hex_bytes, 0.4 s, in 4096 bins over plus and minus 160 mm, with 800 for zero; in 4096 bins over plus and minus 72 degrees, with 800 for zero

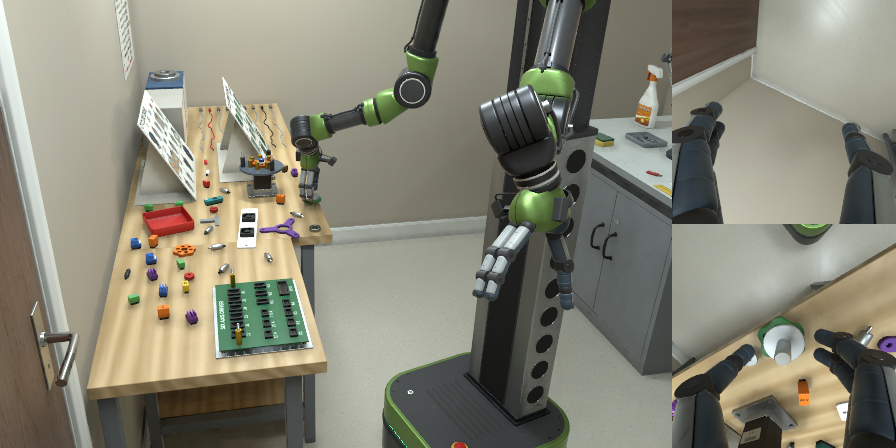R -72 808 1915, 1 100 5, -25 5 -97, 65, tips 0 -42 145, 12 41 146, -12 40 146. L 264 470 763, -15 88 -46, 87 33 35, 126, tips 0 75 145, 12 -74 147, -12 -74 147. Base. Camera 1654, 0 43 90, 100 -1 0

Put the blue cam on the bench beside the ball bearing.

8017E070C7D78038007A2800800800800800800800800800800800800800800800000800800800800800800800800800800800800
